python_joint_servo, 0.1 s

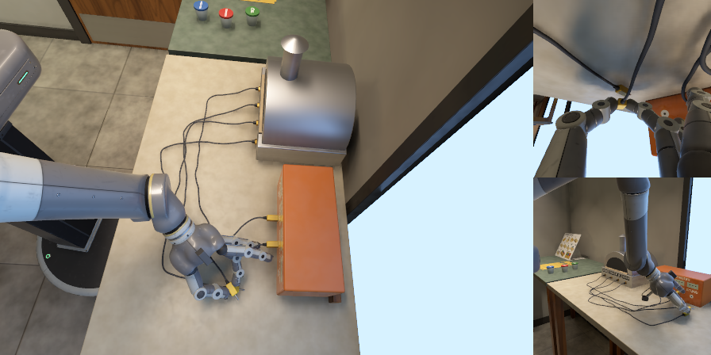R joints 46 61 35 115 50 -56 -115, 662 -219 42, 59 -39 -71, 59 81 5, 11, tips 0 -19 176, 30 111 168, 0 15 178, -30 105 171. Torso joints 905. Camera 699 -285 738, 1 46 -89, 99 15 9
arm.servo_j([0.798, 1.071, 0.613, 2.012, 0.868, -0.984, -2.000])
arm.gripper.move(0.011)
arm.move_thumb(0.000, -0.019, 0.176)
arm.move_index(0.030, 0.111, 0.168)
arm.move_middle(0.000, 0.015, 0.178)
arm.move_ring(-0.030, 0.105, 0.171)
torso.move(0.905)

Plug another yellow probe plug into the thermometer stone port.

arm.servo_j([0.814, 1.045, 0.616, 2.032, 0.835, -0.950, -2.019])
arm.gripper.move(0.000)
arm.move_thumb(0.000, -0.014, 0.174)
arm.move_index(0.030, 0.106, 0.171)
arm.move_middle(0.000, 0.006, 0.175)
arm.move_ring(-0.030, 0.099, 0.174)
